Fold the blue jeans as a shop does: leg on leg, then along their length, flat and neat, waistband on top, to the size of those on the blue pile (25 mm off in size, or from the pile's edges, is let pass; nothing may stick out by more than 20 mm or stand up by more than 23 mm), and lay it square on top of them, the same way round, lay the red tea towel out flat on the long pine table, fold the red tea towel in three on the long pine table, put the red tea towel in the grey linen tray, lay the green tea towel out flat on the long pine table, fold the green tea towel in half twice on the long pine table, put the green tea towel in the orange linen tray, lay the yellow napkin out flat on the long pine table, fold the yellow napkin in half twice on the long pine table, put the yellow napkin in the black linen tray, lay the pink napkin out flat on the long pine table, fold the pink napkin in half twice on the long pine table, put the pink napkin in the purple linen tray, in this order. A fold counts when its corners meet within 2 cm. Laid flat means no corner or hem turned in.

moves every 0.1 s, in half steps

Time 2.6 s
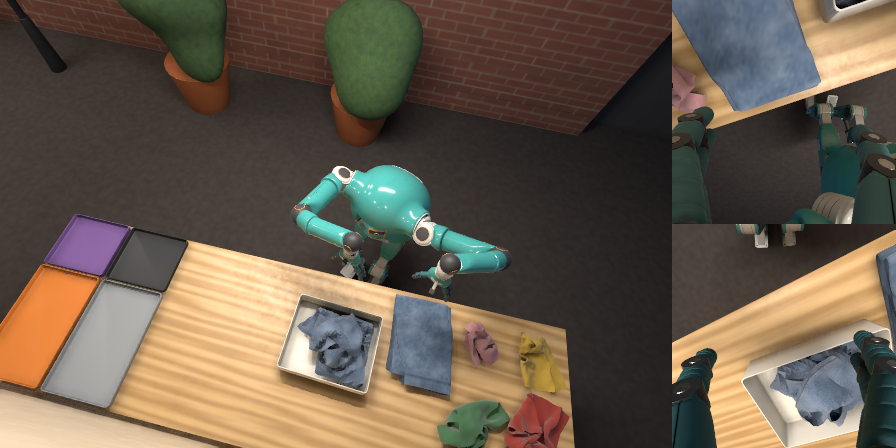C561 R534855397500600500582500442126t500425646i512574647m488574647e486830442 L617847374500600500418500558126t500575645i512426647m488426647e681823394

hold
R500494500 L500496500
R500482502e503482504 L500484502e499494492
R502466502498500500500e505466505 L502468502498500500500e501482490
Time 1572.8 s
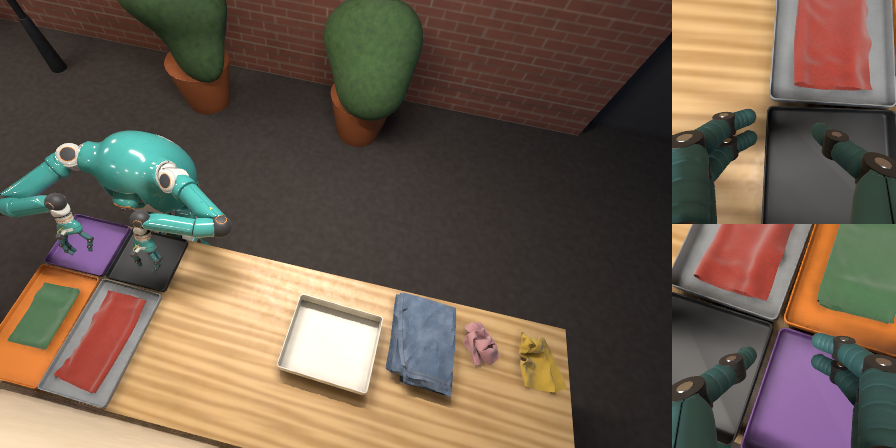C561 R250872418510588454401504486052t500465645i512534646m488534647e174845455 L324872401489588454403500523052t500535645i512466646m488466646e402838432

R507500502501502498500
R500498500
R500500500500500500500
R500498498
R497482497498500500500e499482506 L498484499498500500500e496494499
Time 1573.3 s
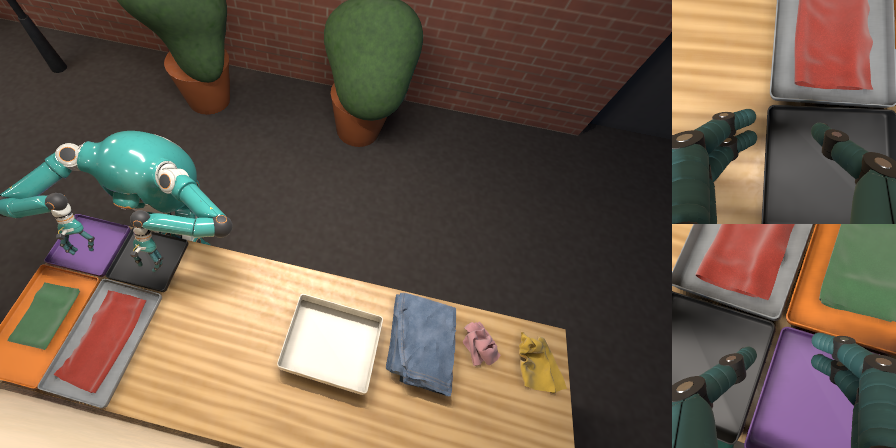C561 R250872418510588454401504487052t500465645i512534646m488534647e175845454 L324872401489588454403500524052t500535645i512466646m488466646e403838432

R497460497496500501500e498456517 L498462499496500501500e495478505
R500444500e500436525 L500444500e497462511
R500442502498500500500e501436529 L500444502498498500500e496456516
R500450502e502442533 L500452502e496460517
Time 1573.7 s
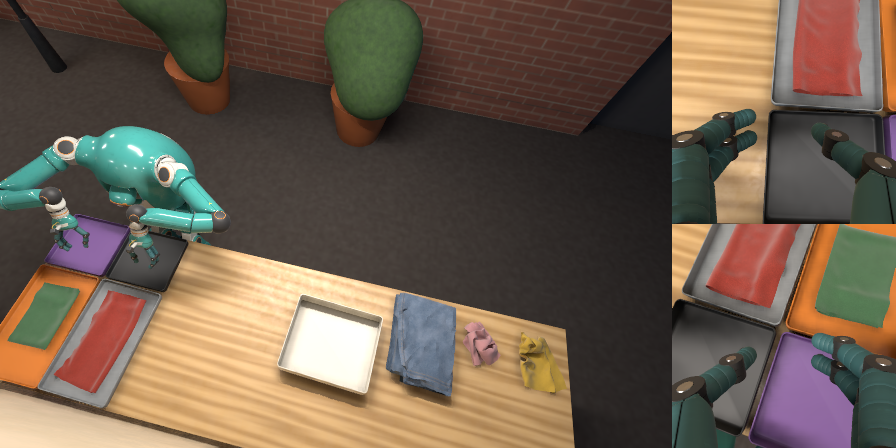C561 R250861418509587452401503487052t500465645i512534646m488534647e175833458 L324860401488587452403500523052t500535645i512466646m488466646e402831434

R500462500e503448536 L500464500e497464521
R500484498504500499500e502460543 L500484498504500499500e496474524
R500506498506500499500e502480534 L499504496506500499500e497488519
R500514498 L500512498e498500509
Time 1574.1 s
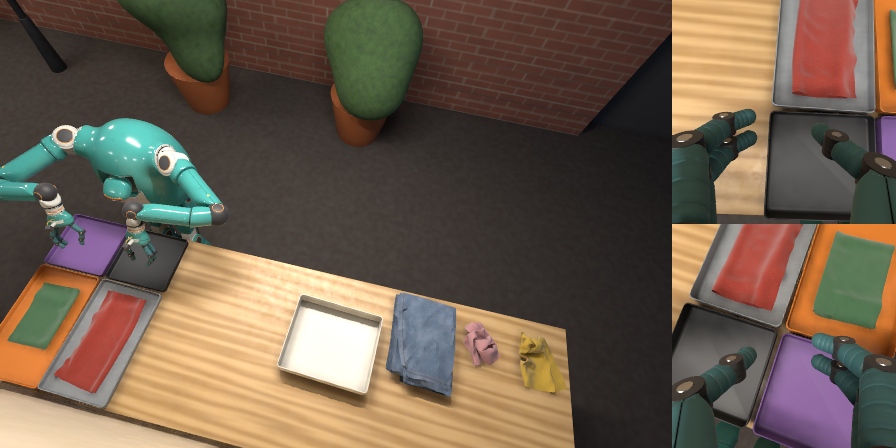C561 R250855418509588453401504487052t500465645i512534646m488534647e176824466 L324855401489588453403500523052t500535645i512466646m488466646e401825439

hold
hold
hold
hold
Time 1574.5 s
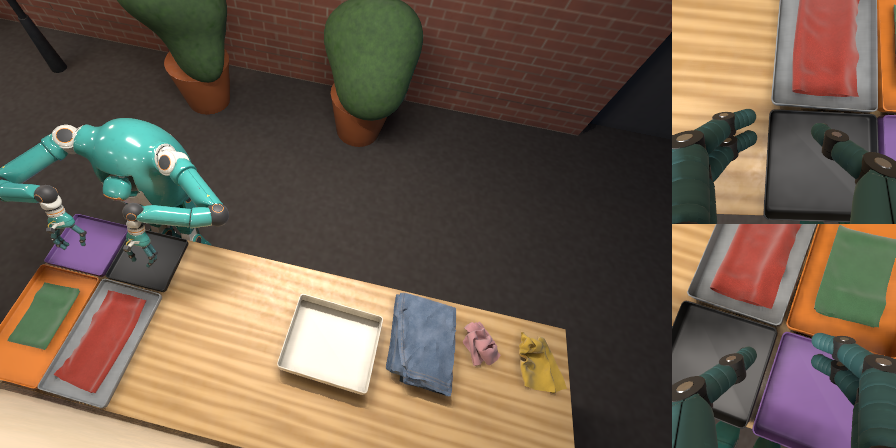C561 R250857418509588454401504487052t500465645i512534646m488534647e176825466 L323857400489588454403500523052t500535645i512466646m488466646e401826439

hold
B500502500
B500504500
B500506500
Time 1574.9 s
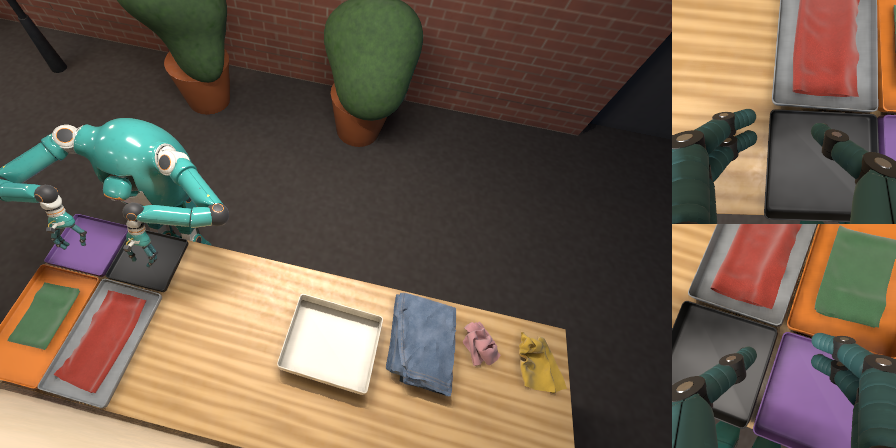C561 R250857418510588454401504487052t500465645i512534646m488534647e176825466 L324857400489588454403500523052t500535645i512466646m488466646e401826439

B499507500
B499508500
B500510500
B500512500
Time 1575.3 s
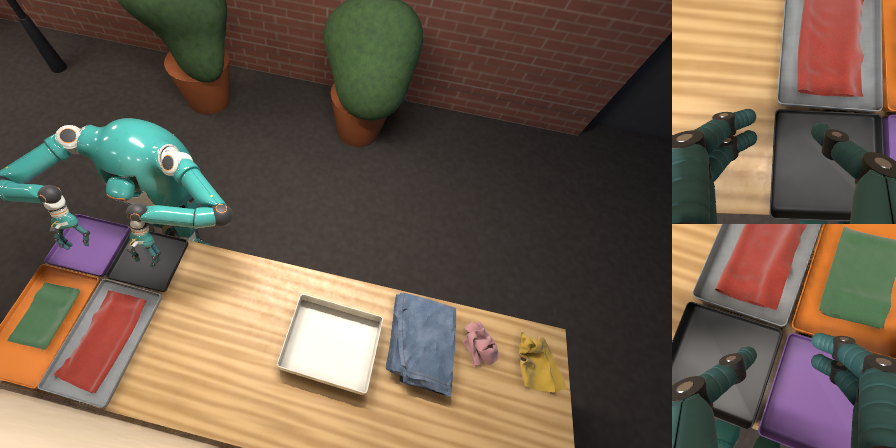C561 R254857417510588454401504487052t500465645i512534646m488534647e180825465 L328857400489588454403500523052t500535645i512466646m488466646e405826438

B499513500
B499514500
B499516500
B499518500
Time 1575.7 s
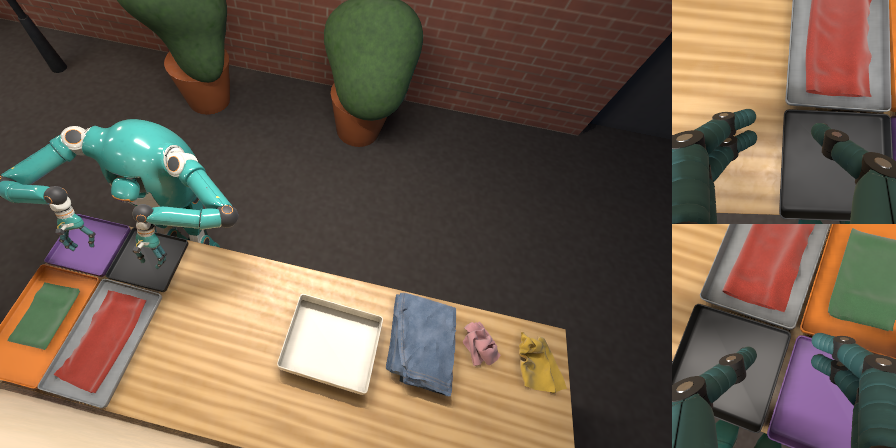C561 R260857416510588454401504487052t500465645i512534646m488534647e186825464 L334857399489588454403500523052t500535645i512466646m488466646e411826437

B499519500
B499520500
L500500500 B499521500
B499523500
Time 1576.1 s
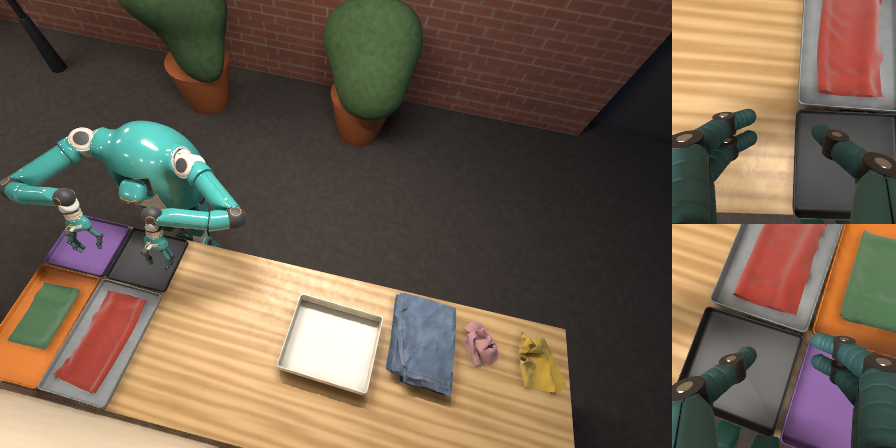C561 R269857414509588454401504487052t500465645i512534646m488534647e194825463 L342857397489588454403500523052t500535645i512466646m488466646e420826435

B499525500
B498526500
B498527499
B499528499
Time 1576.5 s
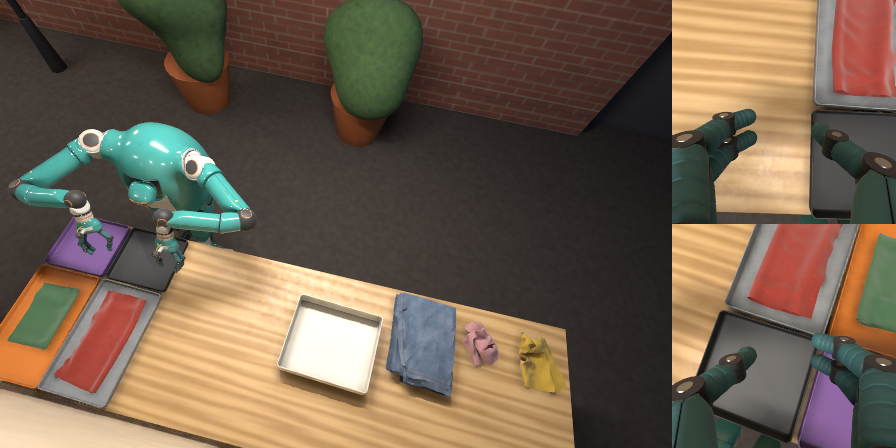C561 R280857412509588454401504487052t500465645i512534646m488534647e206825461 L353857395489588454403500523052t500535645i512466646m488466646e431826433

B499529500
B498530500
B498531500
B498532500
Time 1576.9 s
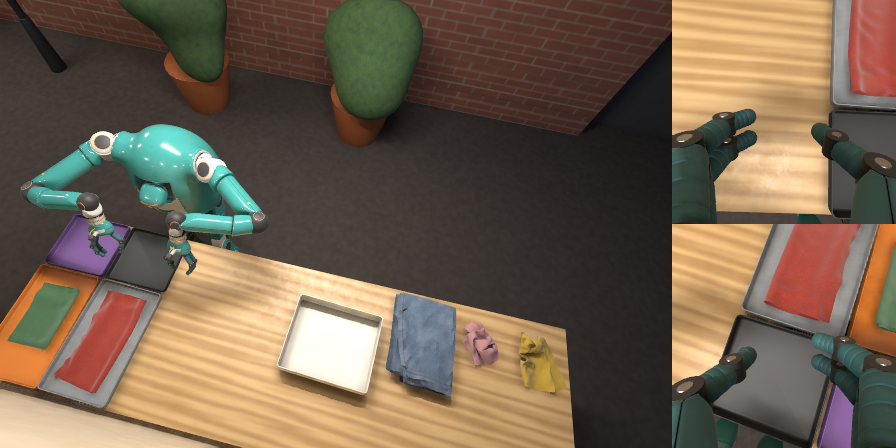C561 R293857410509588454401504487052t500465645i512534646m488534647e218825458 L366857393489588454403500523052t500535645i512466646m488466646e443826431

B498533500
B498535500
B499536500
B498536500
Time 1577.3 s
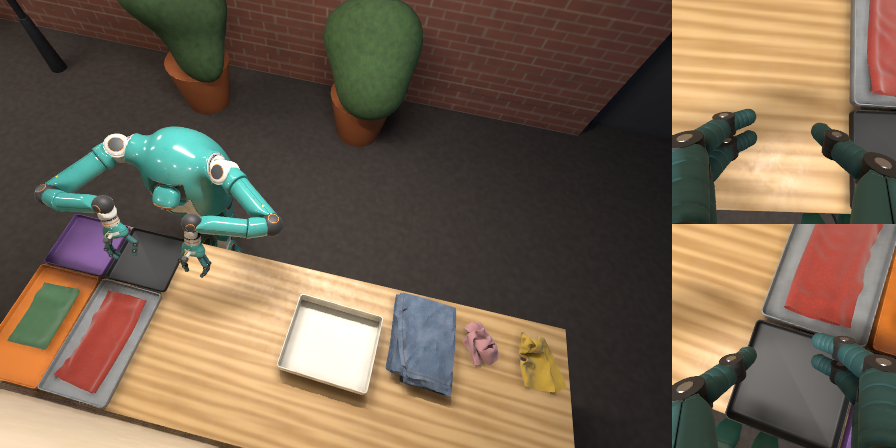C561 R307857407509588454401504487052t500465645i512534646m488534647e233825456 L381857390489588454403500523052t500535645i512466646m488466646e458826428

B498536500
B498537500
B498538500
B498539499
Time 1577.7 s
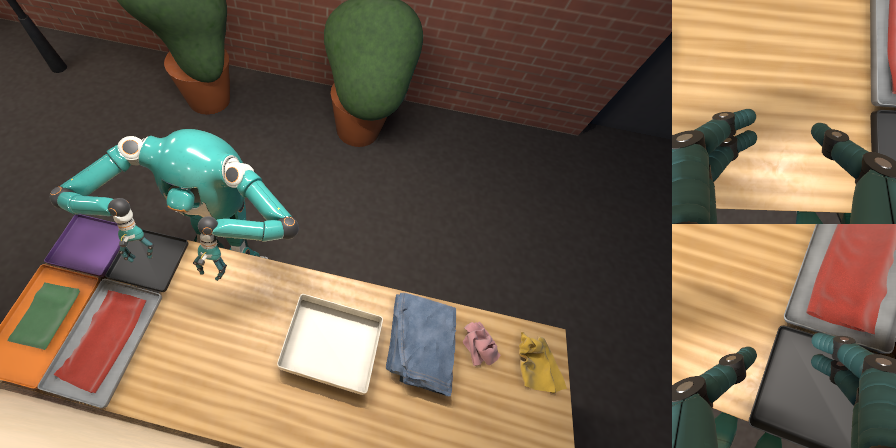C561 R323857404509588454401504487052t500465645i512534646m488534647e249825453 L397857387489588454403500523052t500535645i512466646m488466646e474826425

B498539499
B498540500
B498540500
B498540500
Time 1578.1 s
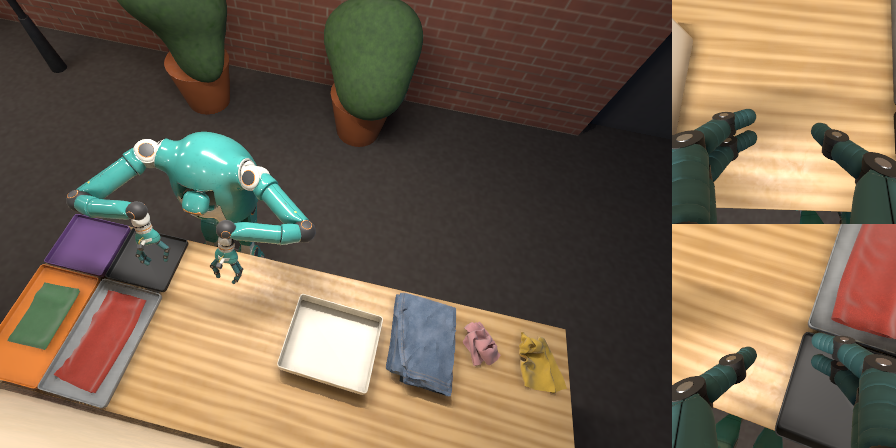C561 R340857401509588454401504487052t500465645i512534646m488534647e266825450 L414857384489588454403500523052t500535645i512466646m488466646e491826422

B498541500
B498541500
B498541500
B497541500
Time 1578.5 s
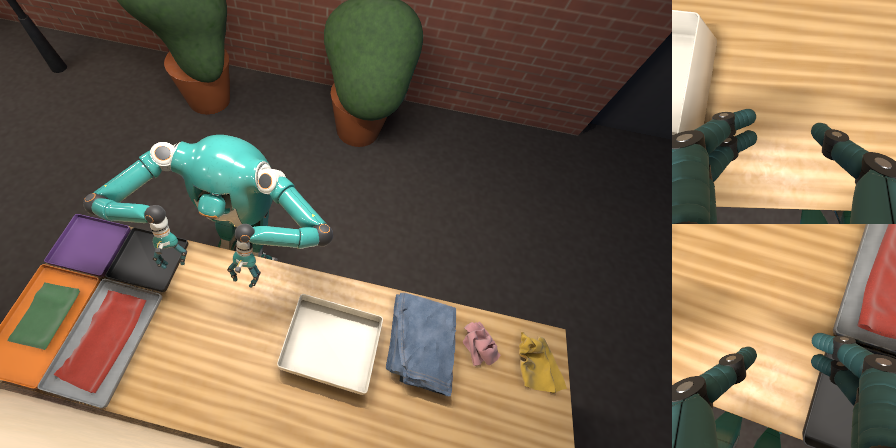C561 R358857398509588454401504487052t500465645i512534646m488534647e283825446 L431857380489588454403500523052t500535645i512466646m488466646e509826418

B497541500
B498541500
B498541500
B498541499
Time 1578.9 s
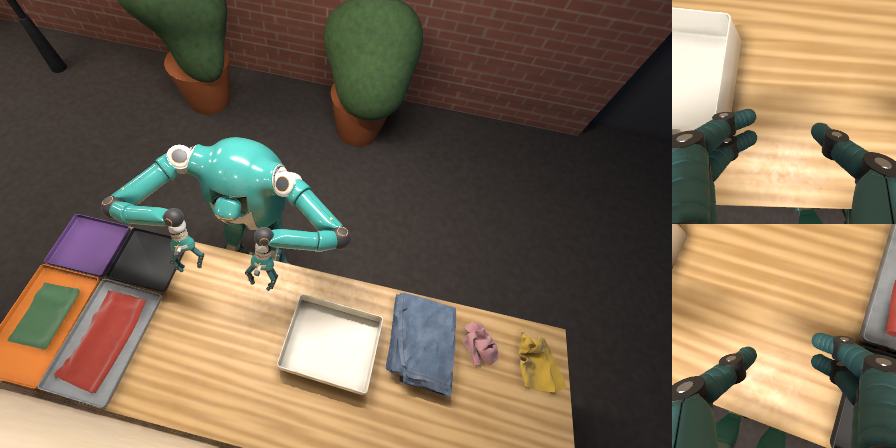C561 R375857395509588454401504487052t500465645i512534646m488534647e301825443 L449857377489588454403500523052t500535645i512466646m488466646e526826415

B498541499
B498541500
B498540500
B498540500
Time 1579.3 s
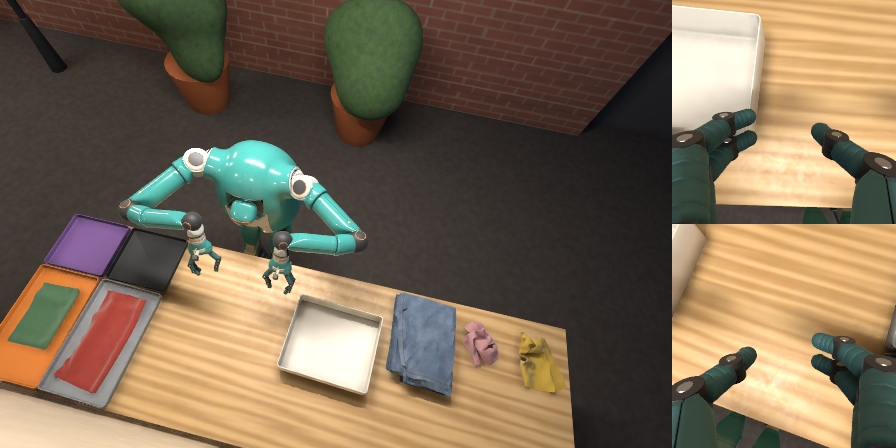C561 R393857391509588454401504488052t500465645i512534646m488534647e319825440 L466857374489588454403500523052t500535645i512466646m488466646e544826412

B498540500
B498539500
B498538500
B498537500
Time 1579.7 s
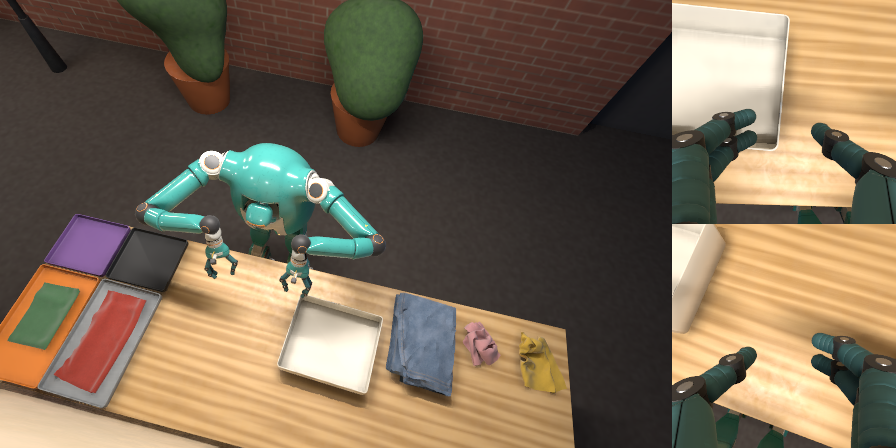C561 R410857388509588454401504488052t500465645i512534646m488534647e335825437 L483857370489588454403500523052t500535645i512466646m488466646e560826408

B498537500
B498537500
B498536499
B498534499
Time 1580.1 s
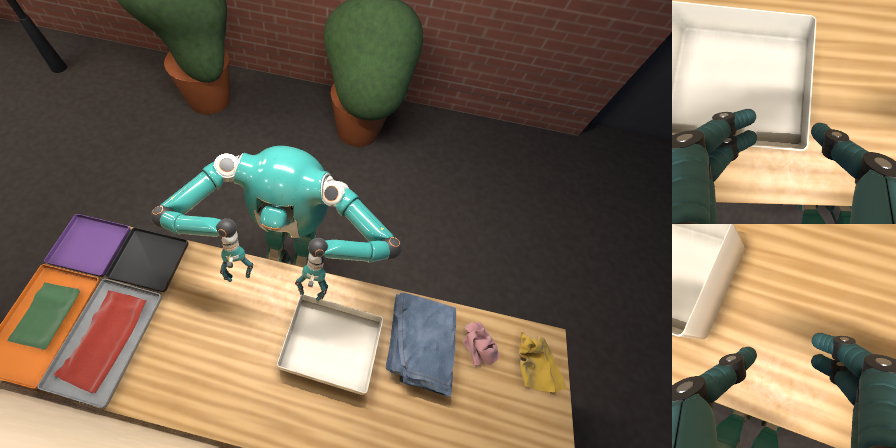C561 R425857385509588454401504488052t500465645i512534646m488534647e351825434 L499857367489588454403500523052t500535645i512466646m488466646e576826405

B498533500
B498533500
B498532500
B498531500
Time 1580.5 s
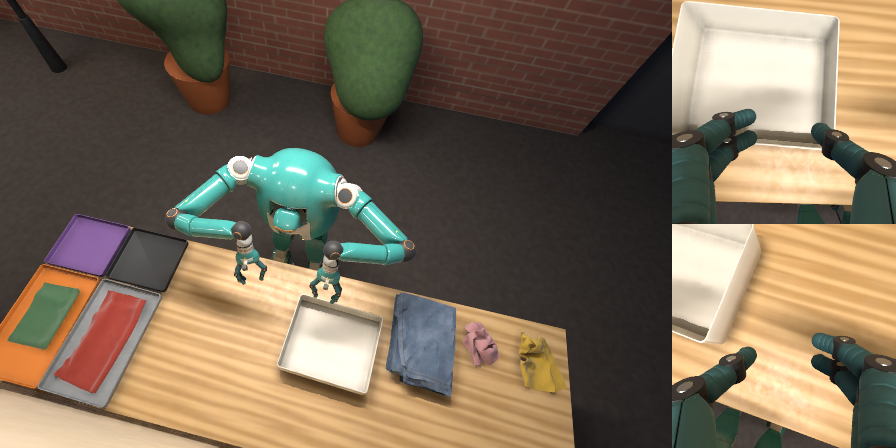C561 R439857383509588454401504488052t500465645i512534646m488534647e365825431 L513857365489588454403500523052t500535645i512466646m488466646e590826403

B499530500
B499529500
B499527500
B498526500
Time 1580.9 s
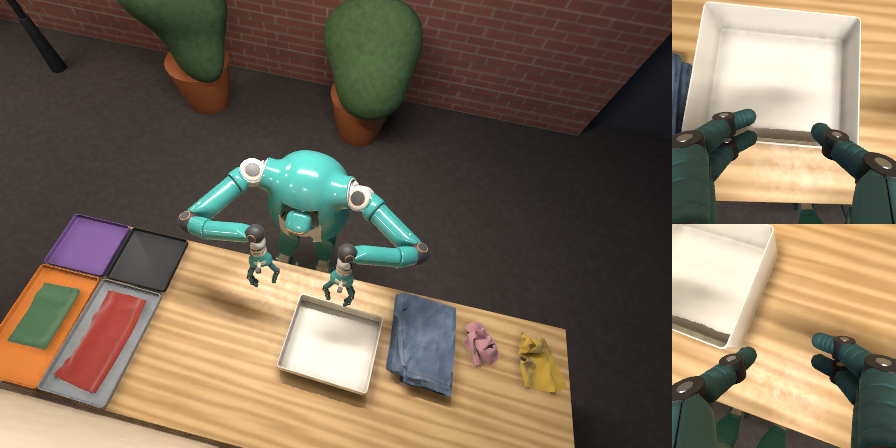C561 R452857380509588454401504488052t500465645i512534646m488534647e377825429 L525857362489588454403500523052t500535645i512466646m488466646e602826400

B498525500
B499524500
B499523500
B499521500
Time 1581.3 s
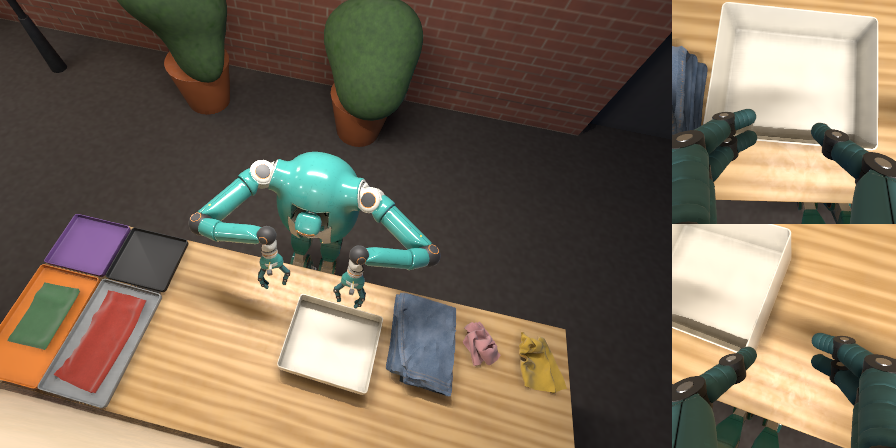C561 R462857378509588454401504488052t500465645i512534646m488534647e388825427 L535857361489588454403500523052t500535645i512466646m488466646e613826398

B499519500
B499518500
B499517500
B499515500
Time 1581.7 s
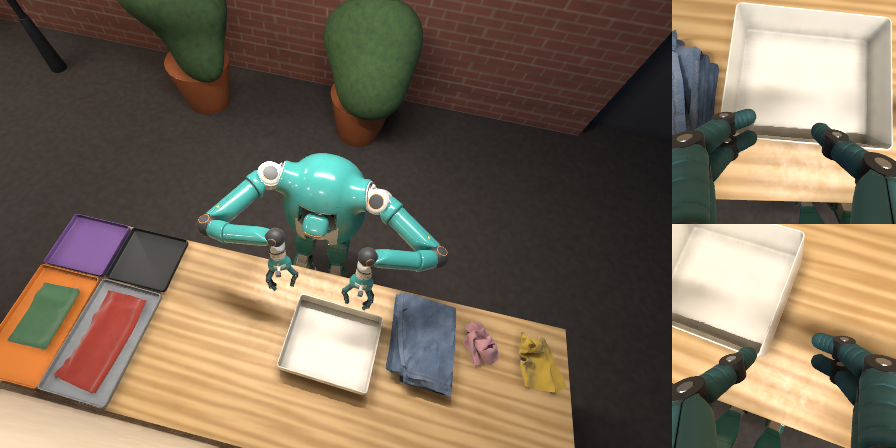C561 R470857377509588454401504488052t500465645i512534646m488534647e396825426 L543857359489588454403500523052t500535645i512466646m488466646e621826397

B499514499
B499512499
B500511500
B500509501
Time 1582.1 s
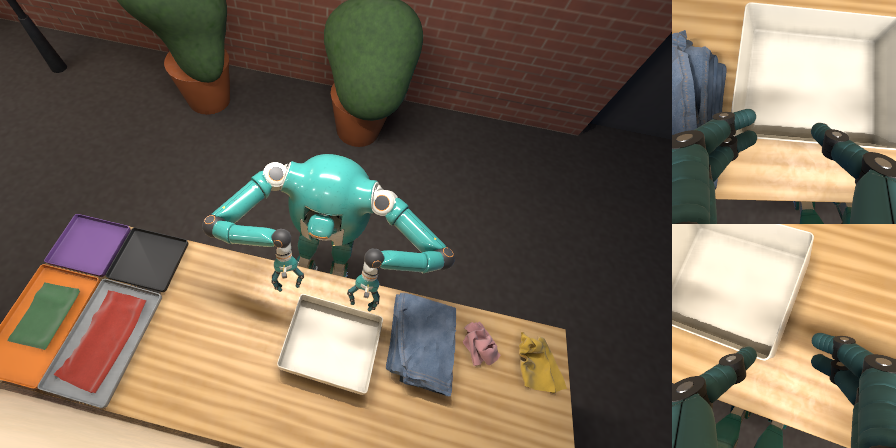C561 R475857376509588454401504488052t500465645i512534646m488534647e401825425 L549857358489588454403500523052t500535645i512466646m488466646e626826396

B500508500
B499506500
B499505500
hold
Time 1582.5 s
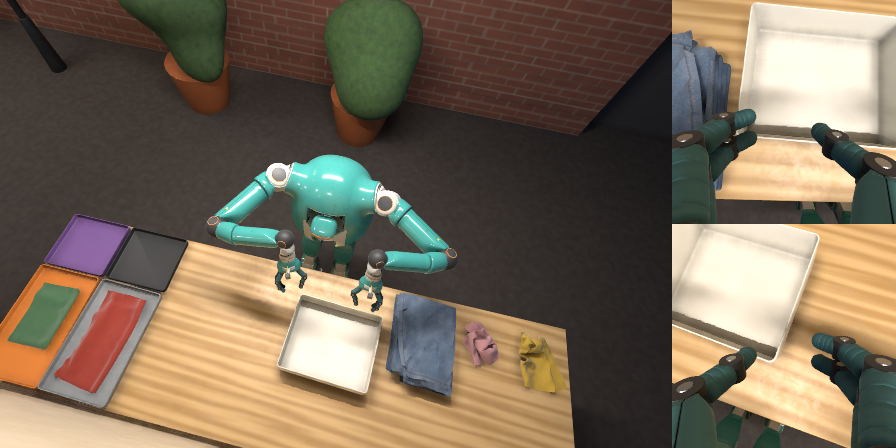C561 R478857375509588454401504488052t500465645i512534646m488534647e404825424 L551857358489588454403500523052t500535645i512466646m488466646e629826395

hold
B500501500
B500502500
B500504500
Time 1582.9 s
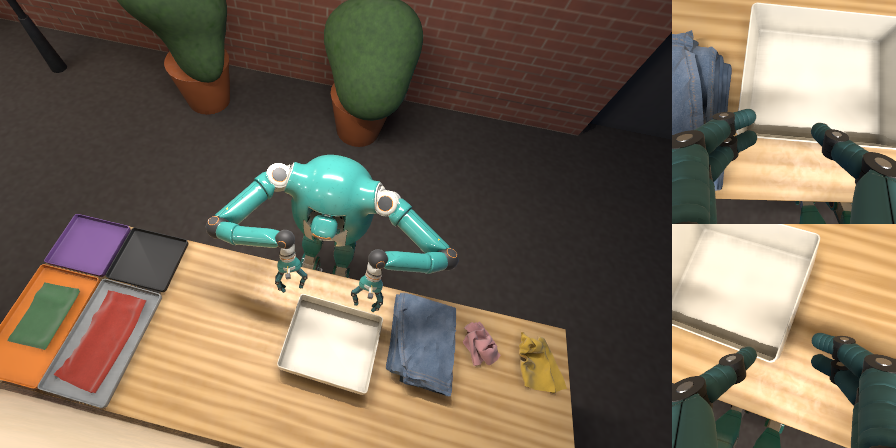C561 R478857375509588454401504488052t500465645i512534646m488534647e404825424 L552857357489588454403500523052t500535645i512466646m488466646e629826395

B500506500
B500507500
B500508500
B500510500
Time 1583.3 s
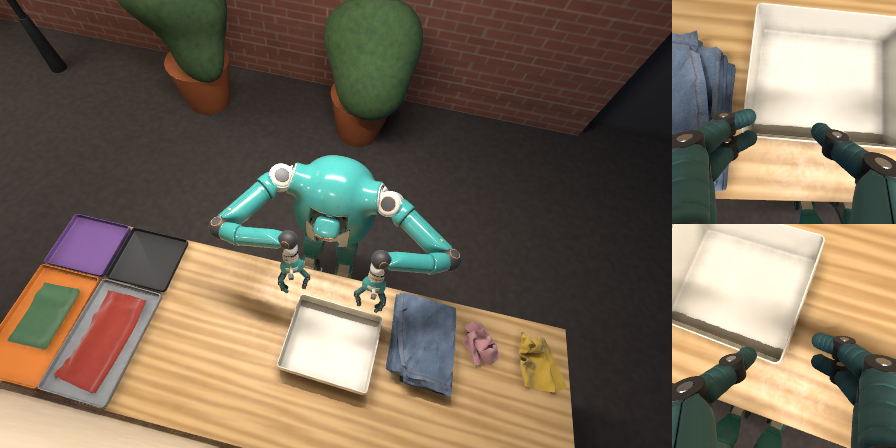C561 R481857374509588454401504488052t500465645i512534646m488534647e407825423 L555857357489588454403500523052t500535645i512466646m488466646e632826394

B500512500
B500514500
B500515500
B500516500
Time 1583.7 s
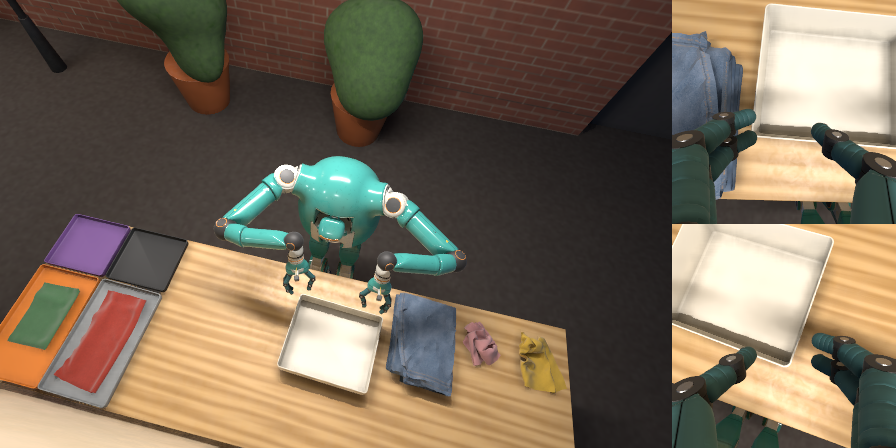C561 R487857373509588454401504488052t500465645i512534646m488534647e413825422 L560857355489588454403500523052t500535645i512466646m488466646e638826393

B500518500
B500520500
B500521500
B500522499
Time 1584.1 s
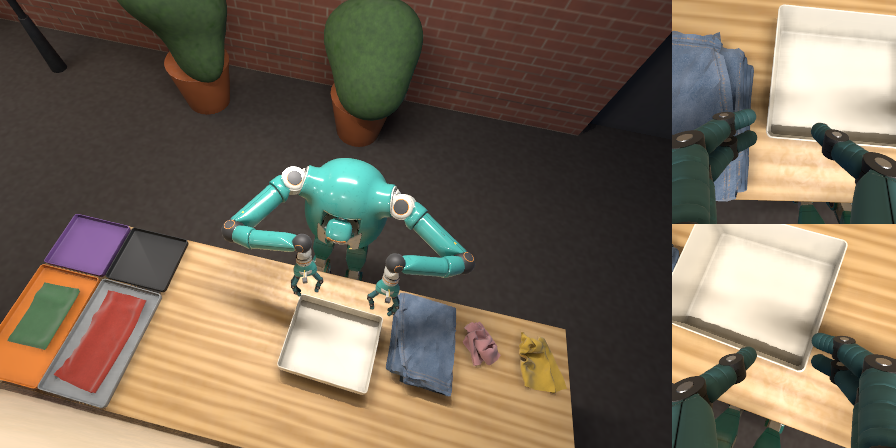C561 R495857371509588454401504488052t500465645i512534646m488534647e421825420 L569857353489588454403500523052t500535645i512466646m488466646e646826391

B501523499
B500525500
B500526500
B500528500
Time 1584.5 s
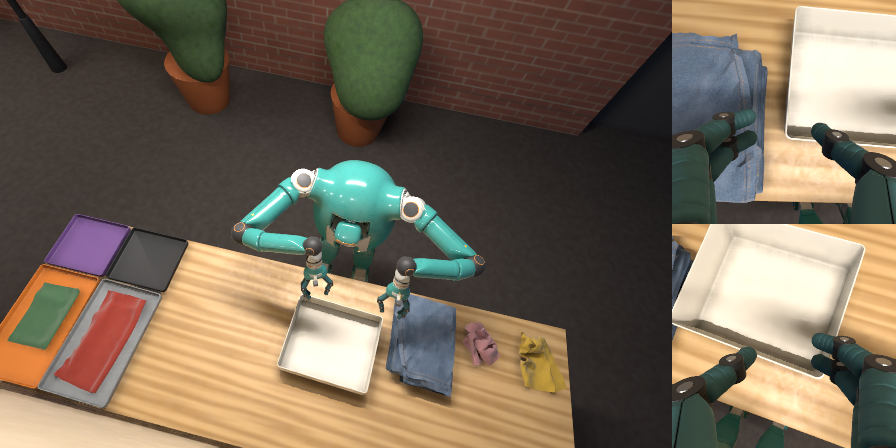C561 R505857368509588454401504488052t500465645i512534646m488534647e431825417 L579857351489588454403500524052t500535645i512466646m488466646e656826388

B500529500
B500530500
B500531500
B500532500
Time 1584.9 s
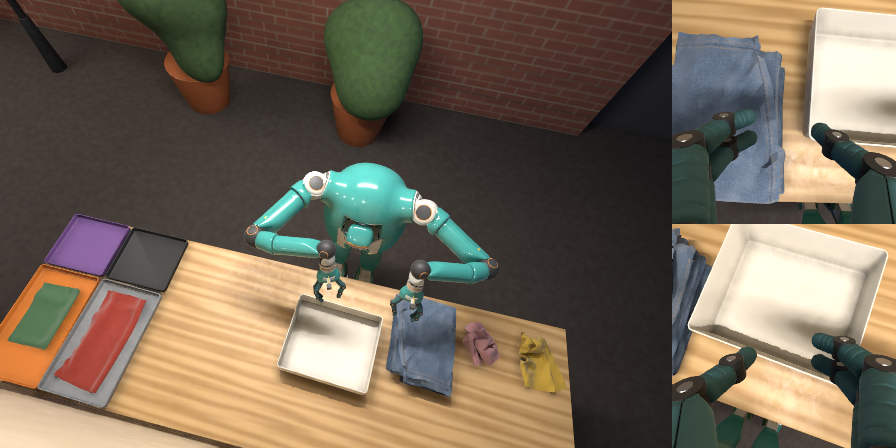C561 R518857365509588454401504488052t500465645i512534646m488534647e444825414 L591857347489588454403500524052t500535645i512466646m488466646e669826385

B500533500
B500534500
B500535500
B500536500
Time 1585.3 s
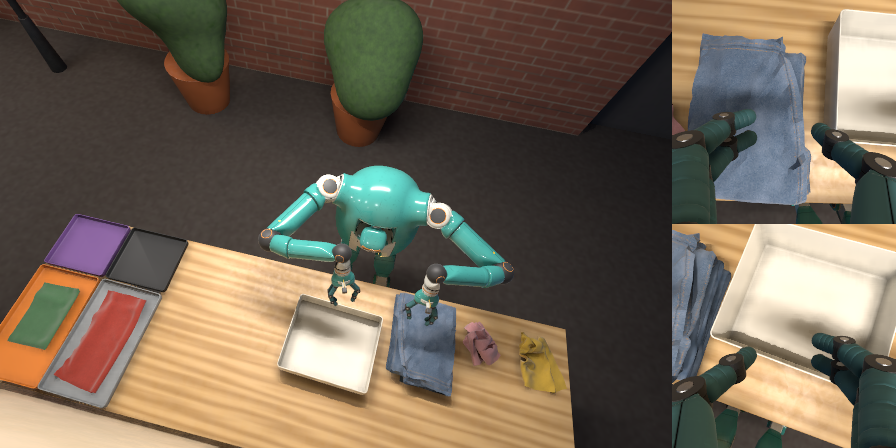C561 R532857362509588454401504488052t500465645i512534646m488534647e458825411 L606857344489588454403500524052t500535645i512466646m488466646e683826381

B500536500
B500537500
B500538500
B500539499
